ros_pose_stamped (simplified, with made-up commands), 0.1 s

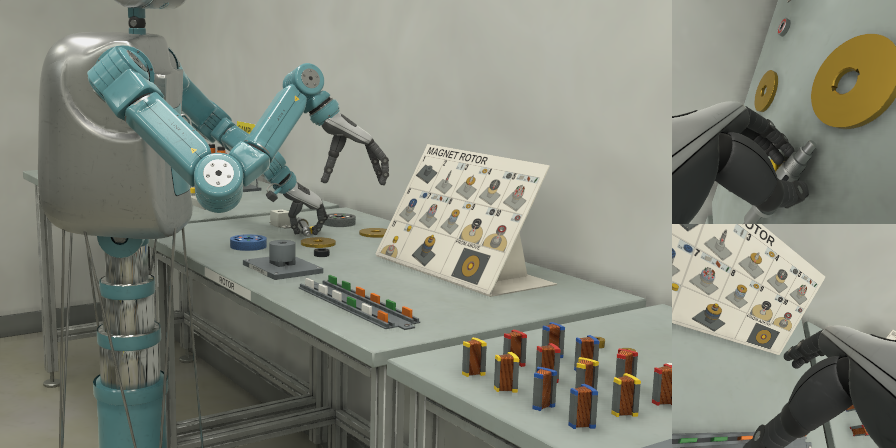R 513 -198 240, 0 0 -100, 100 0 0, 96, tips 15 -12 123, 21 106 124, 4 106 125. L 411 342 17, -5 34 -94, -99 -17 -1, 33, tips 15 -23 124, 21 -70 126, 4 -71 125. Base. Camera 430 -2204 551, 2 98 -20, 100 -2 1
right_pose: {position: {x: 0.5127, y: -0.1979, z: 0.2398}, orientation: {x: 0.707, y: 0.707, z: 0.000, w: 0.000}}
right_gripper: {position: 0.0960}
right_thumb: {thumb_x: 0.0150, thumb_y: -0.0120, thumb_z: 0.1231}
right_index: {index_x: 0.0212, index_y: 0.1056, index_z: 0.1243}
right_middle: {middle_x: 0.0040, middle_y: 0.1063, middle_z: 0.1253}
left_pose: {position: {x: 0.4106, y: 0.3419, z: 0.0172}, orientation: {x: -0.753, y: 0.635, z: 0.131, w: 0.115}}
left_gripper: {position: 0.0327}
left_thumb: {thumb_x: 0.0150, thumb_y: -0.0228, thumb_z: 0.1242}
left_index: {index_x: 0.0213, index_y: -0.0699, index_z: 0.1256}
left_middle: {middle_x: 0.0038, middle_y: -0.0712, middle_z: 0.1253}
base: {forward: 0.0000, left: 0.0000, turn_left: 0.000}

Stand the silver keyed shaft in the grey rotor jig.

right_pose: {position: {x: 0.5130, y: -0.1978, z: 0.2396}, orientation: {x: 0.707, y: 0.707, z: 0.000, w: 0.000}}
left_pose: {position: {x: 0.4088, y: 0.3530, z: 0.0152}, orientation: {x: -0.753, y: 0.634, z: 0.132, w: 0.113}}
left_gripper: {position: 0.0329}
left_thumb: {thumb_x: 0.0150, thumb_y: -0.0227, thumb_z: 0.1242}
left_index: {index_x: 0.0214, index_y: -0.0704, index_z: 0.1258}
left_middle: {middle_x: 0.0038, middle_y: -0.0713, middle_z: 0.1253}
base: {forward: 0.0000, left: -0.0002, turn_left: 0.000}
